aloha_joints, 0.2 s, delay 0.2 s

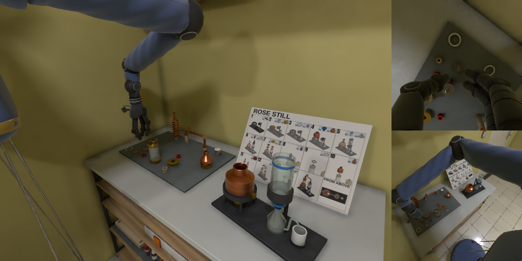R joints 83 5 -110 92 -69 -10 150, 665 157 105, 3 2 -100, 89 46 4, 29, tips 0 -26 177, 15 25 178, -15 25 178. Torso joints 843. Base. Camera 102 -747 535, 68 62 -38, 65 -75 -5
[1.448, 0.086, -1.920, 1.613, -1.196, -0.176, 2.611, 0.19, 0.000, -0.026, 0.177, 0.015, 0.025, 0.178, -0.015, 0.025, 0.178, 0.843, 0.000, 0.000, 0.000]

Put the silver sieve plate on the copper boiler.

[1.407, 0.074, -1.939, 1.568, -1.163, -0.206, 2.578, 0.19, 0.000, -0.027, 0.177, 0.015, 0.025, 0.178, -0.015, 0.025, 0.178, 0.846, 0.000, 0.000, 0.000]
